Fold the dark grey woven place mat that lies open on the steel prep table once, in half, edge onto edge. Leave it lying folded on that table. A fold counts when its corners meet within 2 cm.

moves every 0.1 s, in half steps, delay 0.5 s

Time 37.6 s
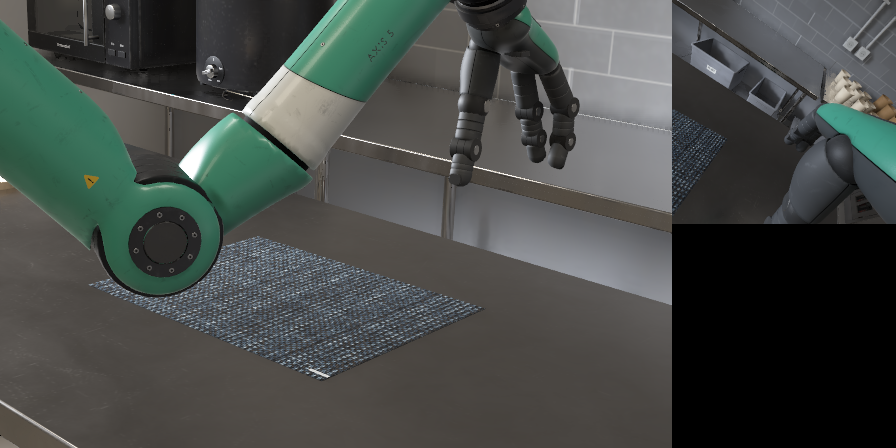C517 R540562526500600500569500572119t521486652i530630654m506630655

hold
R489506509500494500500t500506501i500494501m500494500
R475516524500486500500t500511501i500489501m500488500
R459526539500478500500t500511501i500488500m500488500
R447532550500472500500t500512500i500489500m500488500
R438536556500466500500t500512500i500489500m500488500
R433536562500464500500t500512500i500488500m500488500
R430536564501464502500t500512500i500489500m500488500
R430534564501462502500t500511500i500488500m500488500
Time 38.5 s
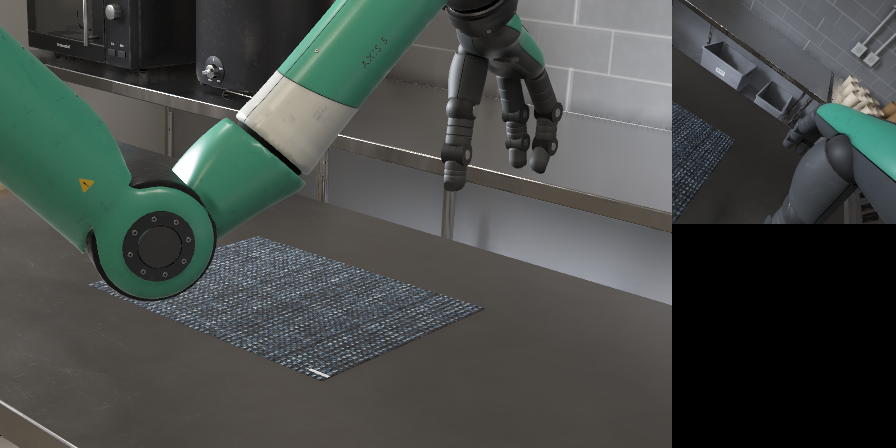C517 R534566531500600500561500579102t521497653i530618655m506620654

R430534564501462502500t500510500i500488500m500488500
R429532567501464502500t500509500i500490500m500489500
R428530565501464502500t500508500m500495500
R430530564501462502500t500501500
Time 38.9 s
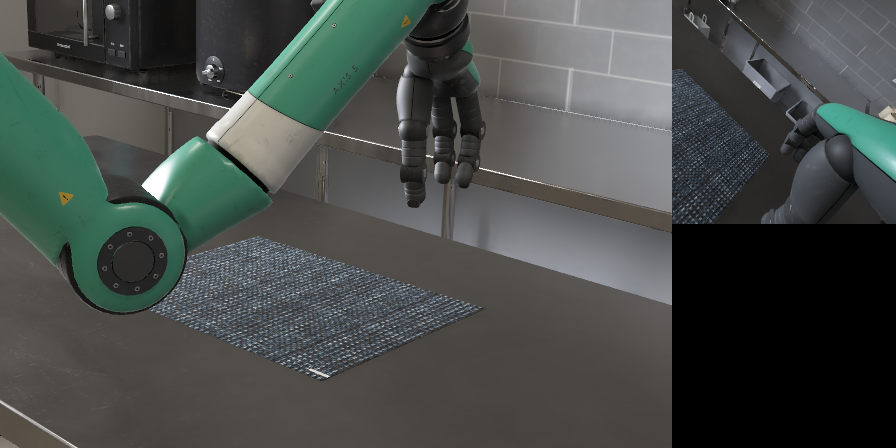C517 R522573542501600500541500591076t521509653i530605655m506606655

R431528566501462502500t501510498i500491498m500495499
R429526567501464502500t500502500i500499500m500499500
R428526565500464500500t500508499i500495499m500497499
R428528565500464500500t499498501i500504501m500501501
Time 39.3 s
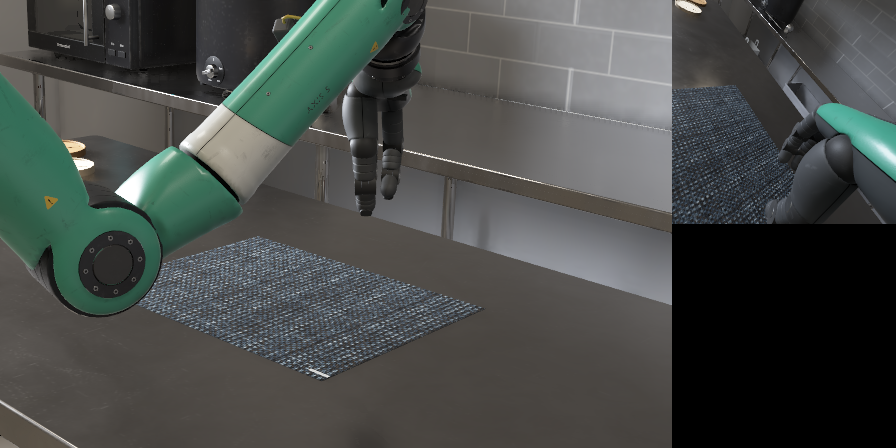C517 R504581559501600500510500600048t521523653i530591655m506591655

R429528567501464502500m500501500
R429530567501462502500
R430530564501462502500t500498500
R428530565501464502500
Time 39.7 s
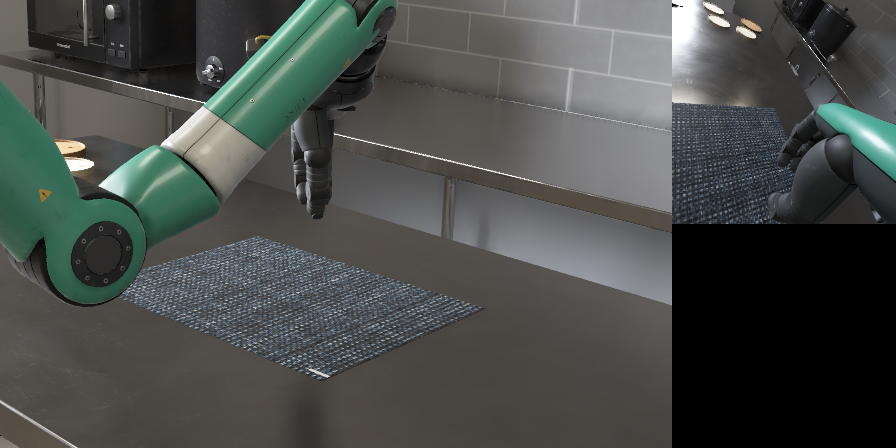C517 R487588574501600500481501598039t522528653i530587654m506589654

R430534564503464501500
R433538562503464501500
R440542554500468500500
R452542547500472500500
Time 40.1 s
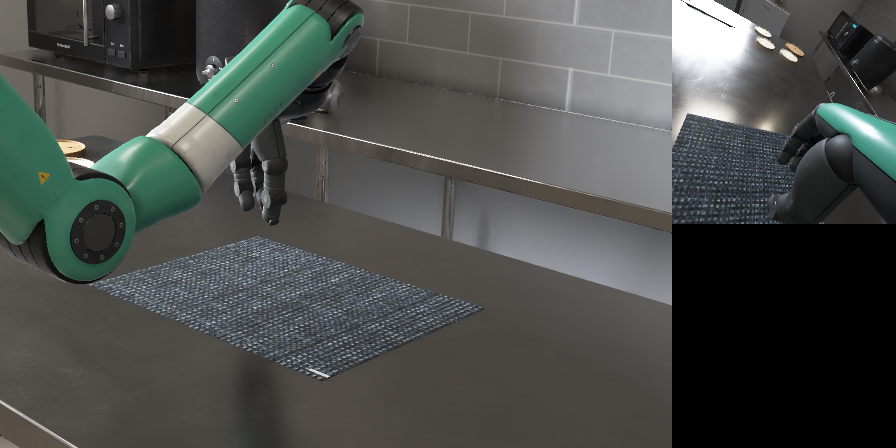C517 R471594589500600499453501588043t521527653i530589655m506590654

R468540531503482501500
R482538517503494501500
R492528506
R497512502
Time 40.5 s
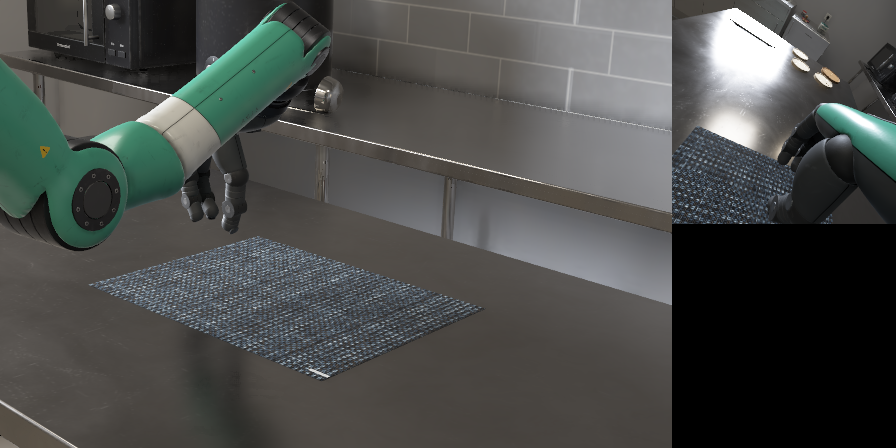C517 R456603602500600499431501572043t521526653i530590655m506590654

hold
hold
hold
R502502499
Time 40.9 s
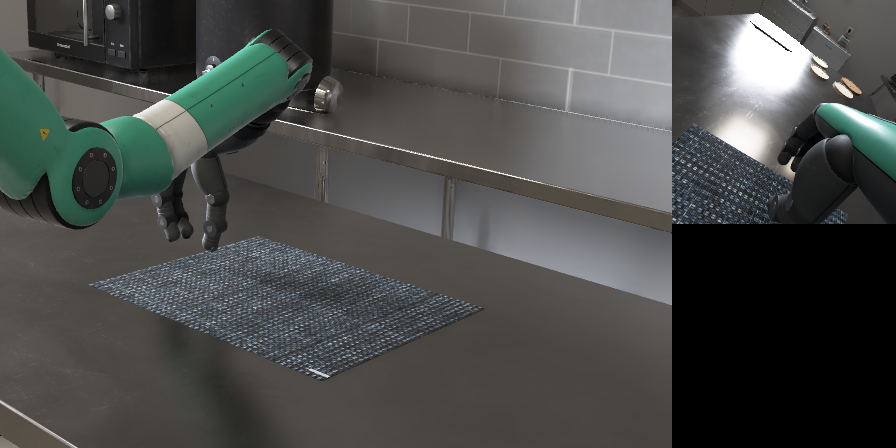C517 R451611607500600499425500566043t521526653i530590655m506590654

R502508499
R502510499
R502510499
R500510500
R499512498
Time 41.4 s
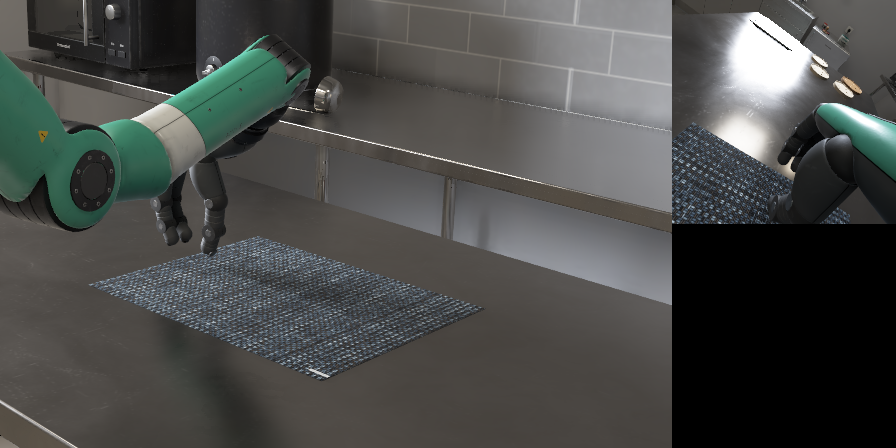C517 R451612607500600500425500566043t521526653i530590655m506590654

R499512498
R502510499
R500510500
R500510500
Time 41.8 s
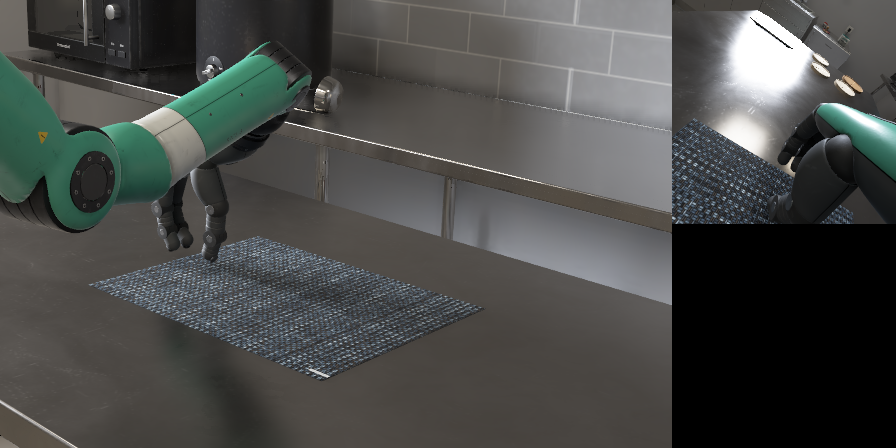C517 R451614607500600500425500566043t521526653i530590655m506590654

R500500500
hold
hold
hold
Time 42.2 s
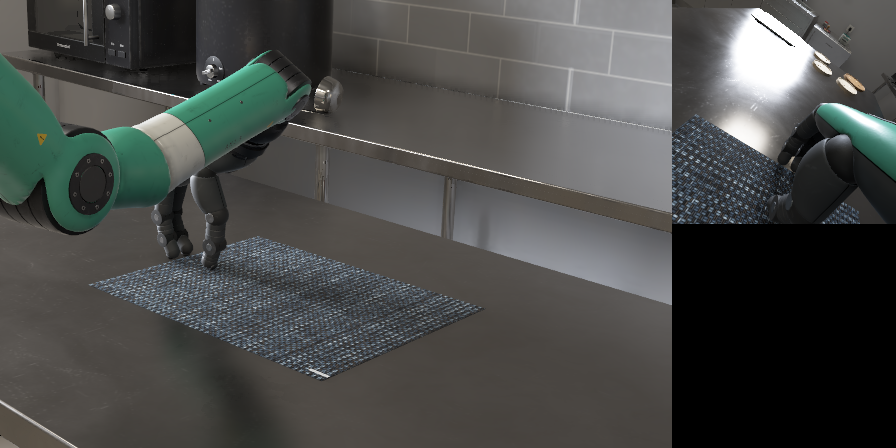C517 R451616607500600500425500567043t521526653i530590655m506590654

hold
hold
R500502500
R500504500
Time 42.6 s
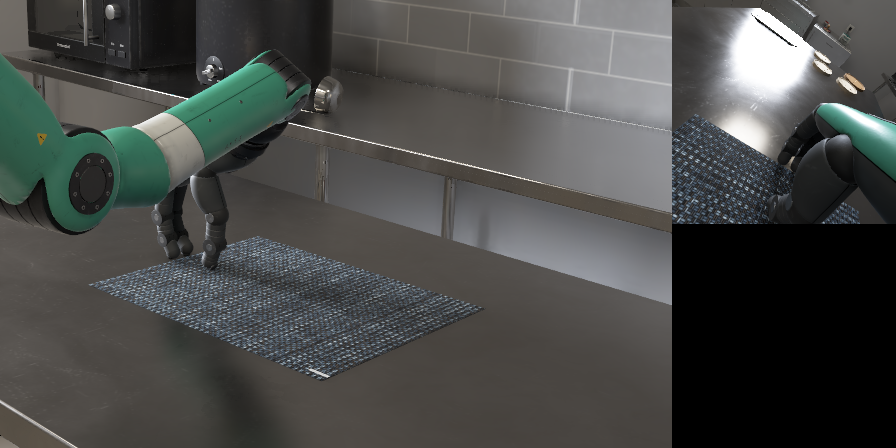C517 R451616607500600500425500567043t521526653i530590655m506590654

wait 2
Rt500505500i500495500m500496500
hold
Rt500505500i500494500m500496500
Rt500504500i500494500m500496500
Rt500504500i500494500m500496500
Rt500504500i500494500m500496500
Rt500505500i500494500m500496500
Rt500505500i500494500m500496501
Rt500505500i500493500m500496501
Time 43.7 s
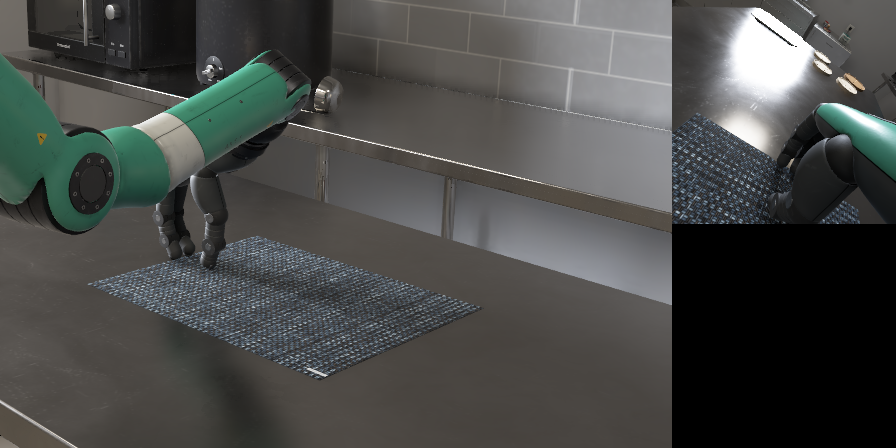C517 R451616607500600500425500567036t521529653i530585655m506586654

Rt500506500i500492499m500495500
Rt500506499i500492499m500494499
Rt500506499i500493499m500494499
Rt500506500i500494500m500495500
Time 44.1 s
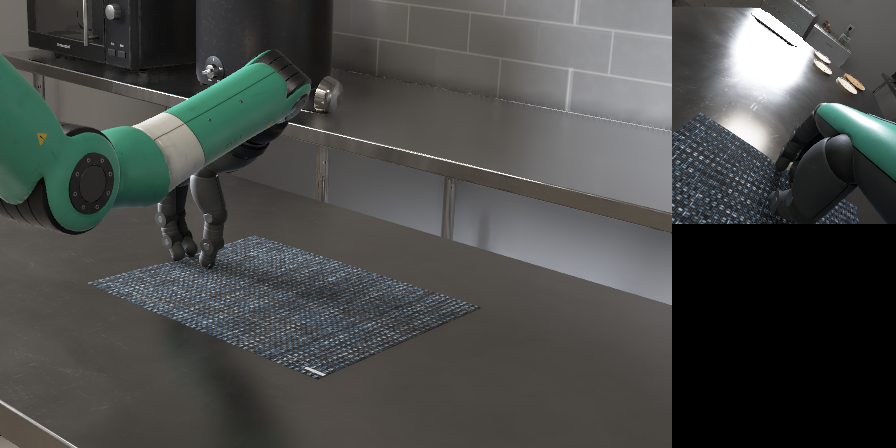C517 R451616607500600500425500567027t521532653i530579655m506581654

Ri500495500m500495500
Rt500503500i500494500m500495500
Rt500501499i500493499m500495500
Rm500495500
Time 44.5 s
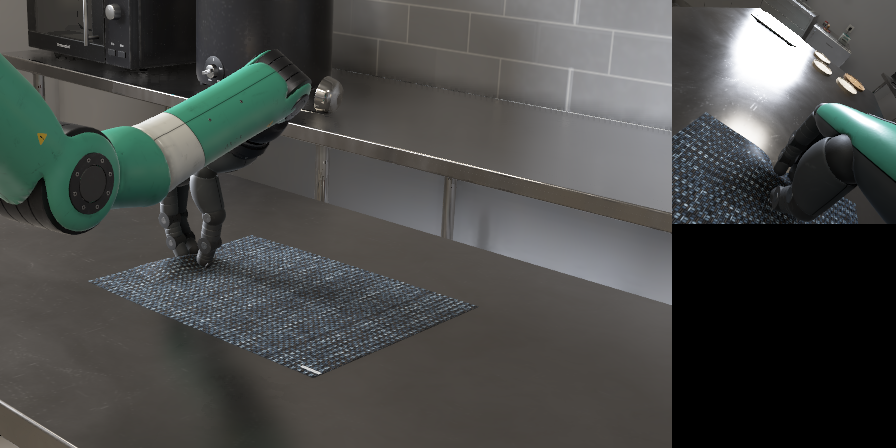C517 R452616607500600500425500567015t521537654i530571655m506575655

Ri500497499m500495500
Rm500494500
Rt501507499i500496499m500499499
Rt502511498i499493498m500499498
